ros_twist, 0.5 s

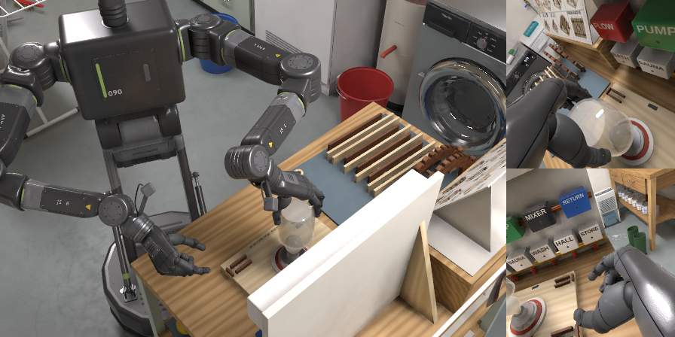R 556 76 1008, 4 82 -57, 100 -5 0, 30, tips 15 16 124, 15 78 126, 7 44 74, -10 40 66, -21 39 60. L 542 302 1064, 0 0 -100, 1 -100 0, 78, tips 15 -4 124, 21 -96 126, 4 -98 125, -13 -93 122, -28 -103 103. Base. Camera 1331 5 2107, -67 17 -72, 27 96 -2

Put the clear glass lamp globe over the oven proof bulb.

right_twist: {linear: {x: 0.000, y: 0.001, z: 0.000}, angular: {x: 0.00, y: 0.00, z: 0.00}}
right_gripper: {position: 0.030}
right_thumb: {thumb_x: 0.000, thumb_y: 0.000, thumb_z: 0.000}
right_index: {index_x: 0.000, index_y: 0.000, index_z: 0.000}
right_middle: {middle_x: 0.000, middle_y: 0.000, middle_z: 0.000}
right_ring: {ring_x: 0.000, ring_y: 0.000, ring_z: 0.000}
right_little: {little_x: 0.000, little_y: 0.000, little_z: 0.000}
left_twist: {linear: {x: 0.002, y: -0.005, z: -0.003}, angular: {x: 0.00, y: 0.00, z: 0.02}}
left_gripper: {position: 0.063}
left_thumb: {thumb_x: 0.000, thumb_y: 0.000, thumb_z: 0.000}
left_index: {index_x: 0.000, index_y: 0.000, index_z: 0.000}
left_middle: {middle_x: 0.000, middle_y: 0.000, middle_z: 0.000}
left_ring: {ring_x: 0.002, ring_y: -0.001, ring_z: 0.001}
left_little: {little_x: 0.000, little_y: 0.000, little_z: 0.000}
cmd_vel: {linear: {x: 0.000, y: 0.000}, angular: {z: 0.000}}
